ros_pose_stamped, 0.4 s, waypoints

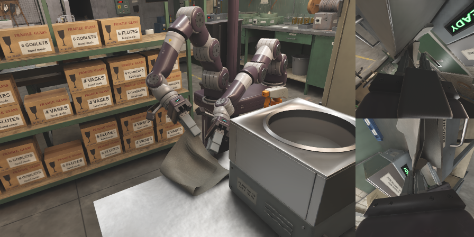R 380 -494 962, 78 20 -59, -62 13 -77, 6. L 418 -458 897, 65 -71 -28, 53 15 84, 30. Camera 968 -829 1351, -81 38 -44, 46 89 -7
right_pose: {position: {x: 0.3803, y: -0.4936, z: 0.9623}, orientation: {x: -0.621, y: 0.640, z: -0.223, w: 0.394}}
right_gripper: {position: 0.0063}
left_pose: {position: {x: 0.4184, y: -0.4575, z: 0.8974}, orientation: {x: 0.649, y: 0.470, z: 0.070, w: 0.595}}
left_gripper: {position: 0.0300}

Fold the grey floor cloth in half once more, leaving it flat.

right_pose: {position: {x: 0.3801, y: -0.4935, z: 0.9622}, orientation: {x: -0.621, y: 0.640, z: -0.222, w: 0.394}}
right_gripper: {position: 0.0035}
left_pose: {position: {x: 0.4237, y: -0.4629, z: 0.8963}, orientation: {x: 0.649, y: 0.469, z: 0.070, w: 0.595}}
